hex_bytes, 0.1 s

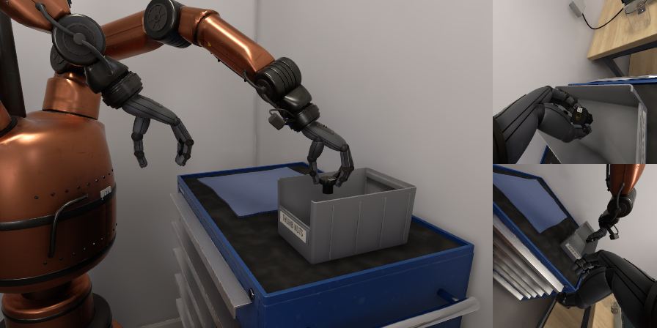R -144 162 607, 0 100 1, 93 0 36, 47, tips 12 10 104, 18 69 105, 3 69 105, -10 70 102. L 161 224 688, 1 100 0, -97 1 23, 28, tips 12 -17 104, 18 -58 106, 3 -57 105, -10 -51 102. Camera 363, 0 27 96, 100 0 0

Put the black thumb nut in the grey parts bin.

8008018008008008006AD8008008008008008008008008008008008008067FD8CD800800800D55800800800800800800800800800800800800
